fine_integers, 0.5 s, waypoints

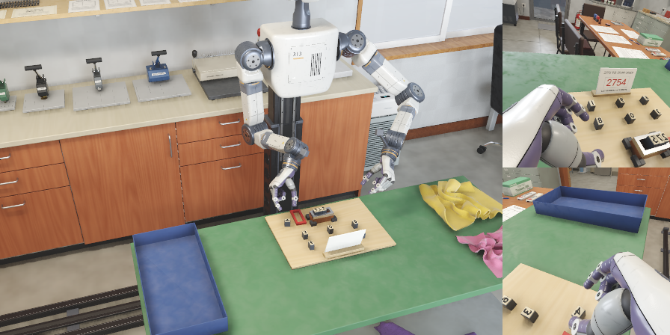R 528 -228 94, 61 7 -79, 11 -99 0, 27, tips 15 18 124, 15 76 125, 6 44 74, -10 40 66, -21 39 60. L 559 84 129, 0 -75 -66, -100 0 0, 28, tips 15 -17 124, 15 -76 126, 6 -43 74, -10 -40 66, -22 -39 59. Base. Camera 1942 -804 1260, -80 25 -55, 30 95 -1
52821,-22804,9447,-29291,-1643,-10051,2707,1516,1771,12417,1493,7607,12496,590,4350,7447,-996,4007,6631,-2144,3907,5977,55917,8438,12893,17136,-17199,7802,2754,1548,-1732,12428,1548,-7645,12571,646,-4327,7425,-994,-4002,6601,-2164,-3930,5910,0,0,0

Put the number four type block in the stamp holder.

52722,-22082,7778,-30485,4038,-9354,2759,1441,1709,12416,1477,7603,12492,587,4353,7459,-1002,4020,6679,-2103,3913,6005,55999,9403,12808,16997,-17064,7941,2772,1550,-1679,12420,1551,-7650,12569,647,-4328,7436,-998,-3993,6560,-2141,-3946,5915,1,8,0
